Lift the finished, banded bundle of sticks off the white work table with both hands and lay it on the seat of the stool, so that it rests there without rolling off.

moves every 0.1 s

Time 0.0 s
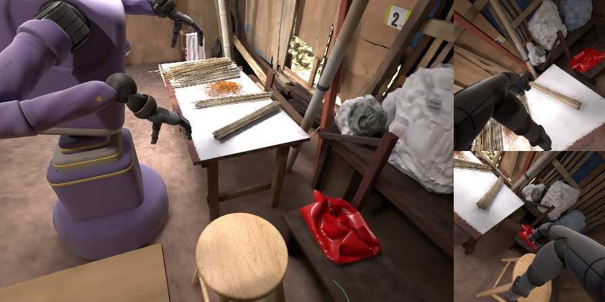C539 R459608401500600499595500532083t517489604i526592607m507592607e373566355 L463565494500600499405499467083t517511604i526408607m507408607e429544558

R499498500 L499499501
Re501506502
Re499518508
Re498525512
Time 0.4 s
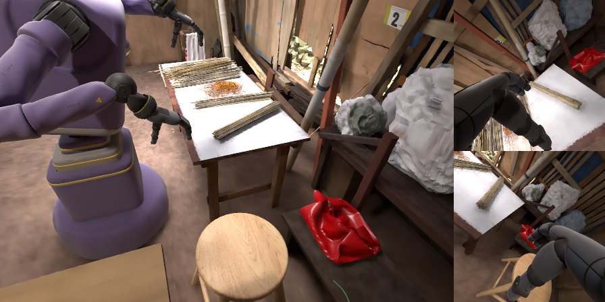C539 R459608401500600499595501531083t517489604i526592607m507592607e372569356 L463565494499600500405499468083t517511604i526408607m507408607e429544558

Re499527514
Re500527515
Re502526516
Re503527518
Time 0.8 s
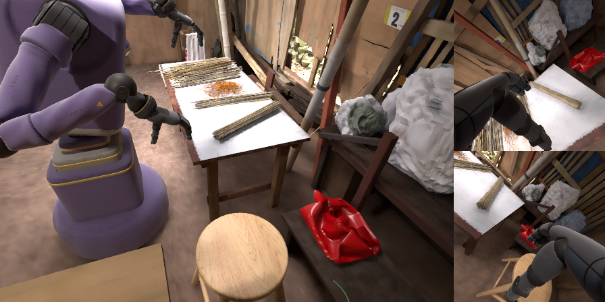C539 R459608401499600500595501532083t517489604i526592607m507592607e371581363 L463565494499600500405499467083t517511604i526408607m507408607e429544558

R501498503500499499500e506522515
R504498509499495499500e511512505 L499501501502503499500e500496503
R507497516499491499500 L499503502504505499500e500491506
R510495523500488498500 L499505503505507499500e499487508
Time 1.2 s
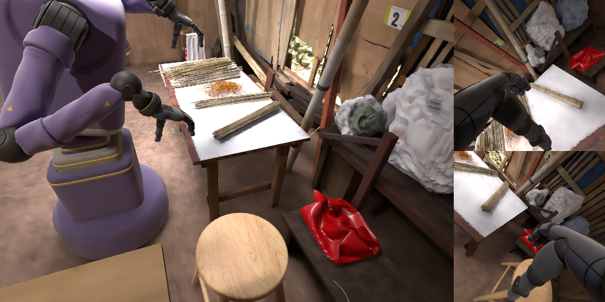C539 R461607406501600499592500540083t517489604i526592607m507592607e375587366 L463567495500600503404501472083t517511604i526408607m507408607e429542559

R512495528500486497500 L500507504506508498500e499485509
R514495531499483497500 L500508504507509498500e499488508
R516495533499482497500 L500508504507510498500e499499506
R517494534500482497500 L500508504507510498500
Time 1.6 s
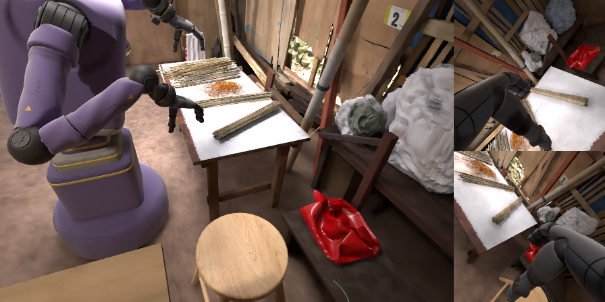C539 R469606419505600499578497562083t517489604i526592607m507592607e390585362 L464570496505599513401506487083t517511604i526408607m507408607e429538562

R516494534500482497500 L499509505507510498500
R516495534500482497500 L500508504507510498500
R515495534500482497500 L500508504507510498500
R515494533500482497500 L500508504507510498500
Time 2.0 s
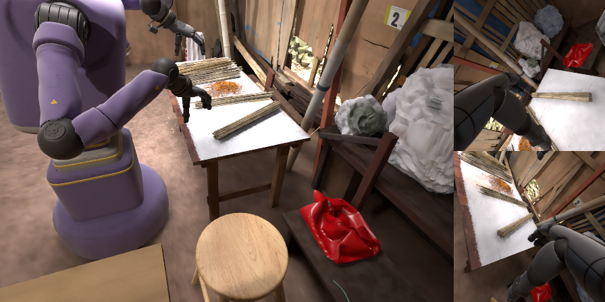C539 R476604434509600500559495581083t517489604i526592607m507592607e409580361 L465575498510597523401510503083t517511604i526408607m507408607e428538564

R516494533499482497500 L499508505507510498500
R516494533500482497500e539506521 L500509505507510498500
R516494534500481497500e536512528 L500509505508511498500
R516495534500482497500 L500508504508510498500
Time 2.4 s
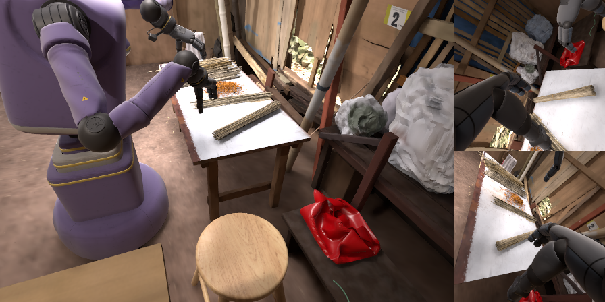C539 R484602448513599502534494594083t517489604i526592607m507592607e426581369 L465579500517593532403512519083t517511604i526408607m507408607e427538566

R516494534500482496500 L499508504507510498500
R516494534500482496500 L499509504507510498500
R516494535500481497500 L499509505507510498500
R516494534499482497500 L500509505507510498500
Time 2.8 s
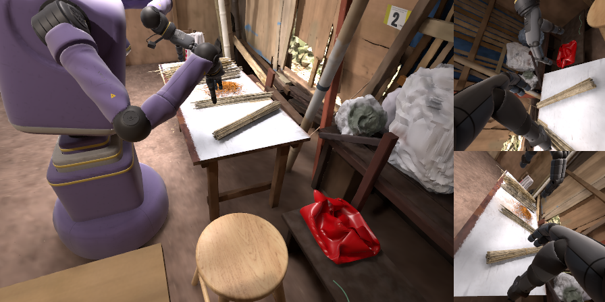C539 R492601463516599506507493600083t517489604i526592607m507592607e440584384 L466583502525589539407511535083t517511604i526408607m507408607e427538568

R516494533499482497500 L500509504507510498500
R516494533500482497500 L499508504507510498500
R516494533500483497500 L499508505507510498500
R516494533499483496500 L499509505507510498500
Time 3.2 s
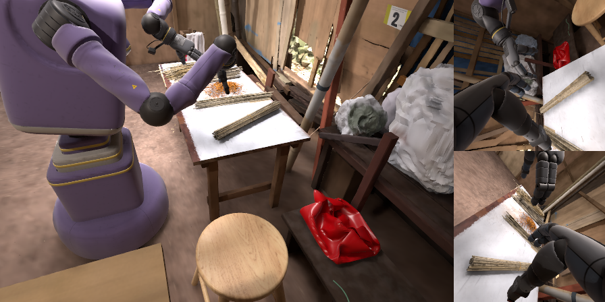C539 R499599477518598509480494598083t517489604i526592607m507592607e451583400 L467587504534583544414509550083t517511604i526408607m507408607e426538571

R516494533499482496500 L500509505507510498500
R517494533500482497500 L500509504508510498500e499496504
R517495533500482497500 L499508504508510498500
R517495534499482497500 L499508504507511498500
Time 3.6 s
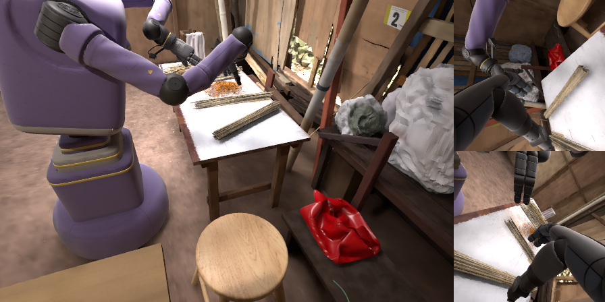C539 R507598492519597514454496588083t517489604i526592607m507592607e460576418 L467592506543577547423505563083t517511604i526408607m507408607e426537572

R515494532499483497500 L499508505506510498500
R514495529499484497500 L499508505506509498500
R511496523500487497500 L500506503505507499500
R508496518500491498500 L500504502504505499500
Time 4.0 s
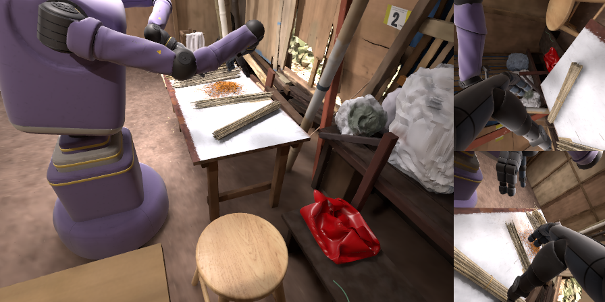C539 R513596504518597518435499576083t517489604i526592607m507592607e465565436 L468595508551572547431501573083t517511604i526408607m507408607e425537574

R505497511500495498500 L499502502503503499500
hold
R499498500500499499500
hold
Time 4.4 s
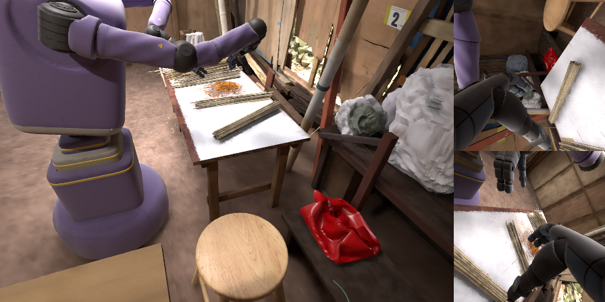C539 R514596506519596518432500574083t517489604i526592607m507592607e465561442 L468596508552571548433500574083t517511604i526408607m507408607e425536574

hold
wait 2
R497498499
L499498499
R497498499
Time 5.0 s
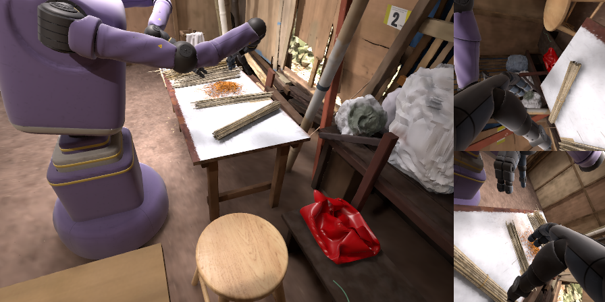C539 R514596506519596518432500574083t517489604i526592607m507592607e465562441 L468595508552571548432500574083t517511604i526408607m507408607e425536574

R498498499 L499498500
hold
hold
R498500500 L499501500e500506503
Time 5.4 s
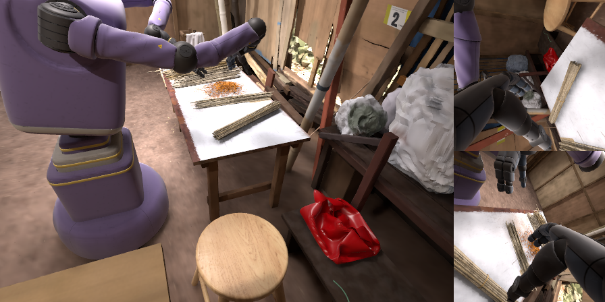C539 R514596505519596518432500574083t517489604i526592607m507592607e465562441 L468595508552571548432500574083t517511604i526408607m507408607e425536574

R498506500e502506503 L499506500e500523507
R499513500499500501500e503517503 L499512500e501540509
R499518500e505527502 L499518501500500501500e503549510
R499523500e505534501 L500522500e503553508
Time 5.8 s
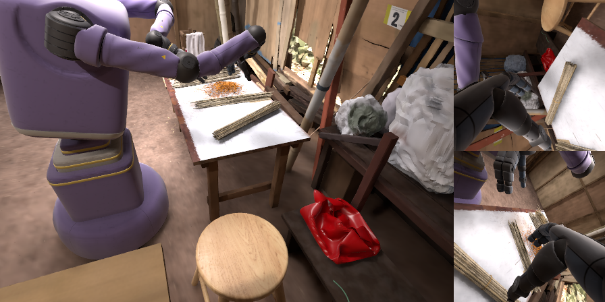C539 R514603506518597517432500574083t517489604i526592607m507592607e467569441 L468602508551572547433499574083t517511604i526408607m507408607e426551577

R499526499e504535500 L500525500e502554506
R499523500e505532500 L499523500e503547504
R499521500e506531499 L499521500e504543503
R499520500e506530499 L499520499e504541502
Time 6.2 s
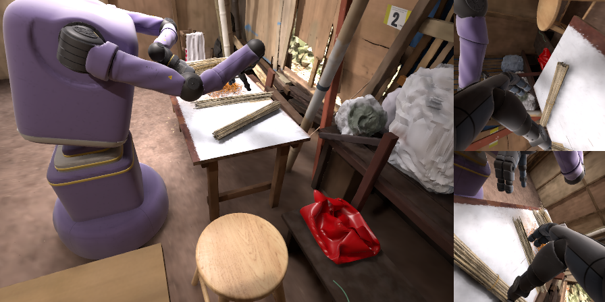C539 R514614506518597517432500574083t517489604i526592607m507592607e469584440 L468613508551571548433499574083t517511604i526408607m507408607e427572579

R498520499500500501500e506530499 L499520500e504539502
R498518499e506529499 L499518500e505537502
R499519500e506529499 L499518500e505538501
R499519500e506529500 L499519499e504538500
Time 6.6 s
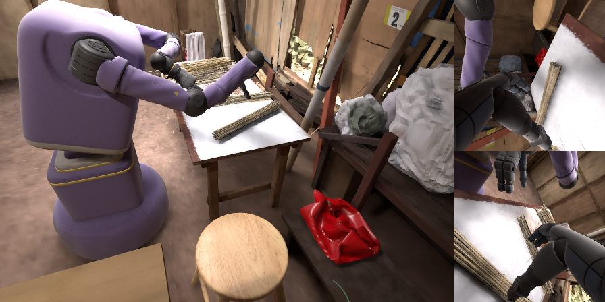C539 R514623506518597517432499574083t517489604i526592607m507592607e471598438 L468622508551571547433499574083t517511604i526408607m507408607e429589579

R498519500e506529499 L499519500e504538500
R498519500e506529499 L499519500e503539500
R499518500e507528499 L498519500e503539499
R499518500e507528499 L499519499e503539498
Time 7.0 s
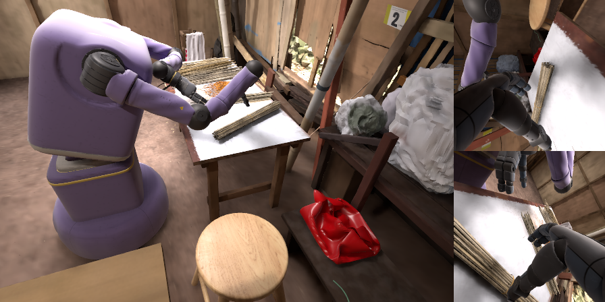C539 R514632506518597517432499574083t517489604i526592607m507592607e474611437 L468631508551571548433499574083t517511604i526408607m507408607e431605578

R499518500e507528499 L499518499e502540498
R499517500500500499500e506528499 L499517500e500541497
R498514499e507526499 L498515500500500499500e500541496
R498510499e508523499 L498510500e501538494
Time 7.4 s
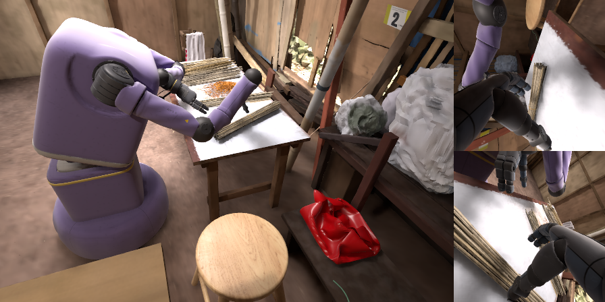C539 R514640505519597517432500574083t517489604i526592607m507592607e477623436 L467639508552571547433499574083t517511604i526408607m507408607e432623576

Re506513500 L499504500500499499500e497529494
R498498500 Le494515496
R498496500501500499500
hold
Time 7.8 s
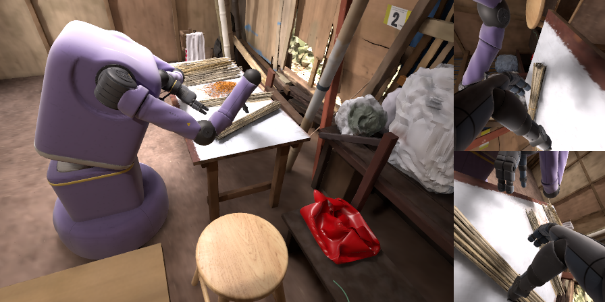C539 R514639505520596518432500574083t517489604i526592607m507592607e478626436 L467639508552571548433500574083t517511604i526408607m507408607e431631574

hold
L499500500
R501500502t500504501i500495500m500495500 L504499495t500496501i500505500m500505500
R505500505 L513499487
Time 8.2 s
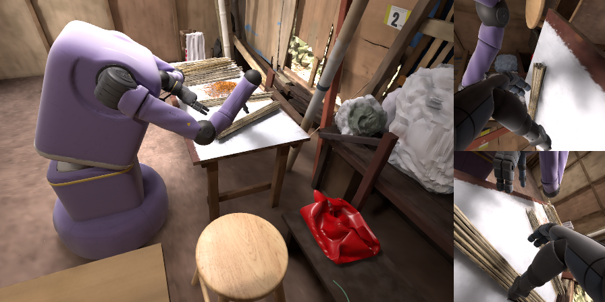C539 R515640506519596518432500574083t517491605i526590607m507590607e478626436 L469640507552571548432500574083t517509605i526410607m507410607e431631573

R511500508i500495500m500495500 L522501478i500505500m500505500
R515502510t500505501i500499500m500499500 L529503471t500495501i500501500m500501500e512493477
R516506511499500500500t500501500i500499500m500499500 L533506466500501500500t500498500i500501500m500501500e518482477
R516511511t500501500i500499500m500499500e507484513 L534511466t500499500i500501500m500501500e521474478
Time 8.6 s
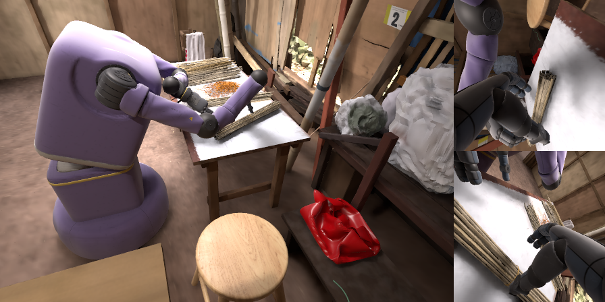C539 R521642510519597517432500574077t517495606i526587607m507587607e480622441 L482642494552571548433499574076t517505606i526413607m507413607e437626563

R515518511e506486511 L532518469e513483478
R513527509500501500500 L527527474e503498478
R509532507 L519532481e495511482
R504529504 L509530490e491516490
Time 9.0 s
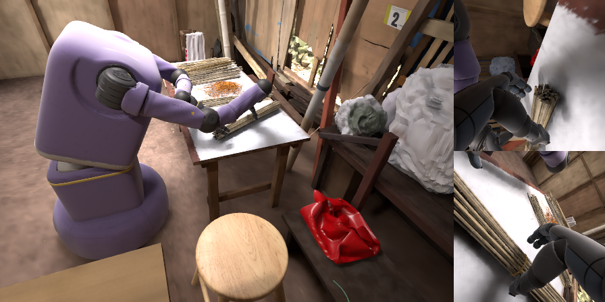C539 R527655514518597517433500574076t517495605i526586607m507586607e481619446 L493654484552571548432499574076t517505605i526414607m507414607e440623553

R501522501t500505500i500495500m500495500 L502524496t500495500i500505500m500505500
R499514500 L500515499
R498508500i500495500m500495500 L499508500i500505500m500505500
Rt500507501i500496500 Lt500493501i500504500
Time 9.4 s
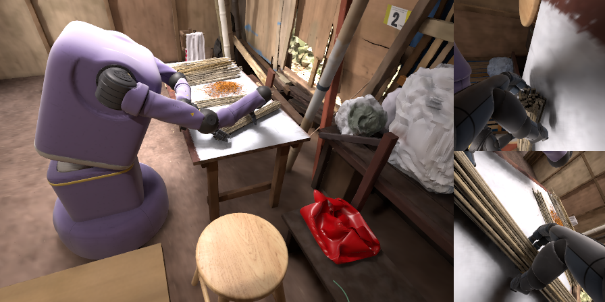C539 R527661514519597517433500574066t517500605i526581607m507581607e480621447 L493660483552571548433500574066t517500605i526419607m507419607e437627552

Rt500501500i500499500 Lt500499500i500501500
hold
R499498500t500503500i500495500m500495500 Lt500497500i500505500m500505500
hold
Rt500505500i500495500m500495500 Lt500495500i500505500m500505500
